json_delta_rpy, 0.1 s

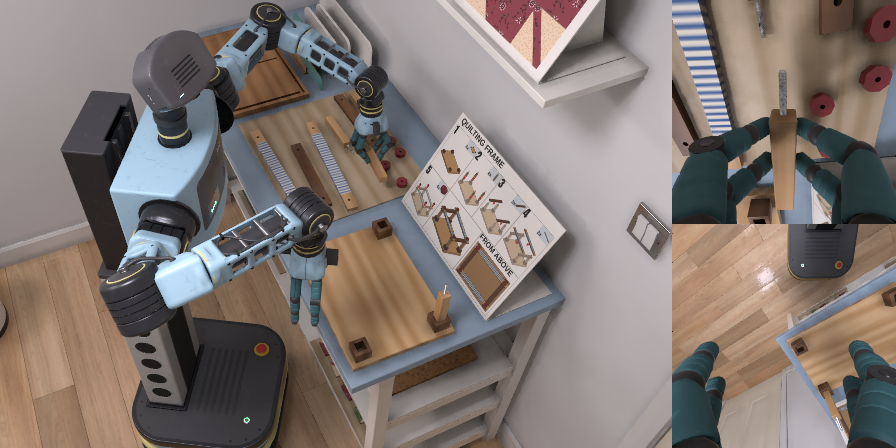R 356 -245 1140, 0 0 -100, 0 100 0, 112, tips 19 -66 131, 19 66 131, -19 66 131, -19 -66 131. L 434 380 906, 6 -13 -99, 91 41 0, 15, tips 19 15 129, 19 -16 130, -19 -15 131, -19 16 130. Base. Camera 481 -1019 2259, -6 64 -76, 99 11 1

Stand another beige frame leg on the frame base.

{"right": {"position": {"x": 1.3, "y": -2.0, "z": -0.8}}, "left": {"position": {"x": 1.0, "y": -1.6, "z": 0.2}, "grip": 0.00}, "base": {"forward": 10.0, "left": -14.4, "turn_left": 0.0}}
